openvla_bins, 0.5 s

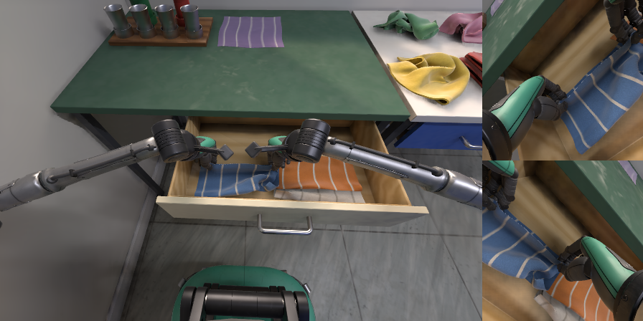R 97 19 551, 0 66 75, -14 -74 66, 0, tips 15 46 122, 21 55 126, 4 52 124, -13 49 122, -27 51 110. L -95 20 562, 0 66 75, -22 73 -65, 0, tips 16 -48 121, 22 -57 125, 4 -55 124, -12 -52 122, -28 -54 110. Base. Camera 1152, -1 -52 -85

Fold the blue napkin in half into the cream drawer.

128 124 93 120 128 128 0 128 128 128 128 128 128 128 128 128 128 128 128 128 128 128 128 123 94 120 128 128 0 128 128 128 128 128 128 128 128 128 128 128 128 128 128 128 128 128 128
